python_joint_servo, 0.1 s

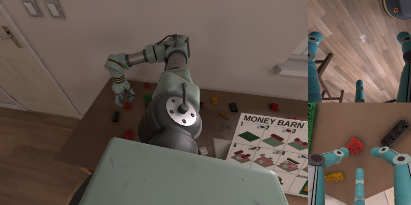R joints 112 93 -128 107 -122 89 149, 320 -544 824, 0 -1 -100, 94 34 0, 48, tips 0 -32 147, 28 16 147, -28 16 146. L joints 110 39 66 113 -71 -115 -28, 50 607 1049, 0 0 -100, 0 -100 0, 142, tips 0 82 147, 71 -41 147, -71 -41 147. Torso joints 330. Base. Head -78 47. Camera 40 -78 1365, 14 -66 -73, -98 -21 0
right.servo_j([1.949, 1.620, -2.238, 1.862, -2.135, 1.548, 2.606])
right.gripper.move(0.048)
right.move_thumb(0.000, -0.032, 0.147)
right.move_index(0.028, 0.016, 0.147)
right.move_middle(-0.028, 0.016, 0.146)
left.servo_j([1.921, 0.676, 1.153, 1.971, -1.231, -2.006, -0.480])
left.gripper.move(0.142)
left.move_thumb(0.000, 0.082, 0.147)
left.move_index(0.071, -0.041, 0.147)
left.move_middle(-0.071, -0.041, 0.147)
torso.move(0.330)
base.move(0.000, 0.000, 0.000)
head.move(-1.357, 0.824)

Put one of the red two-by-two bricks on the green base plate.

right.servo_j([1.920, 1.635, -2.202, 1.888, -2.149, 1.562, 2.256])
right.move_index(0.029, 0.016, 0.147)
